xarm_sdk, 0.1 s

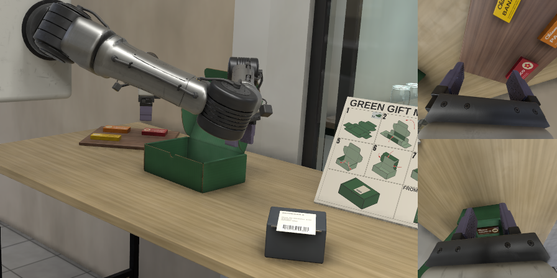R 488 -255 162, 0 0 -100, -98 -19 0, 46. L 534 347 107, -1 0 -100, 46 89 -1, 84. Base. Camera -422 -1490 532, 54 81 -24, 84 -54 4
right.set_servo_cartesian([487.7, -255.5, 161.7, -179.9, -0.1, -79.1])
right.set_gripper_position(412)
left.set_servo_cartesian([534.0, 347.4, 106.7, -179.5, -0.4, 152.5])
left.set_gripper_position(763)
base.move(0.0, 0.0, 0.0)

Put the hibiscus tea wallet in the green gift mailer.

right.set_servo_cartesian([487.7, -255.8, 161.7, -179.9, -0.1, -79.1])
left.set_servo_cartesian([562.9, 392.7, 104.0, -180.2, 0.0, 146.9])
